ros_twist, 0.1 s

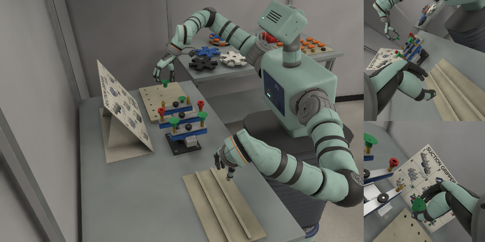R 552 -145 202, 3 1 -100, 96 28 3, 34, tips 14 13 105, 18 60 105, 3 59 105. L 442 356 140, 0 0 -100, -13 99 0, 36, tips 13 -15 104, 18 -64 105, 3 -63 105. Base. Camera 656 911 750, -13 -80 -58, -98 18 -3

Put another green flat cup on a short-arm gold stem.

right_twist: {linear: {x: 0.046, y: 0.167, z: 0.009}, angular: {x: 0.04, y: -0.09, z: -0.19}}
right_gripper: {position: 0.019}
right_thumb: {thumb_x: 0.000, thumb_y: 0.000, thumb_z: 0.000}
right_index: {index_x: 0.000, index_y: 0.000, index_z: 0.000}
right_middle: {middle_x: 0.000, middle_y: 0.000, middle_z: 0.000}
left_twist: {linear: {x: 0.000, y: 0.000, z: 0.000}, angular: {x: 0.00, y: 0.00, z: 0.00}}
left_gripper: {position: 0.036}
left_thumb: {thumb_x: 0.000, thumb_y: 0.000, thumb_z: 0.000}
left_index: {index_x: 0.000, index_y: 0.000, index_z: 0.000}
left_middle: {middle_x: 0.000, middle_y: 0.000, middle_z: 0.000}
cmd_vel: {linear: {x: 0.000, y: 0.000}, angular: {z: 0.00}}
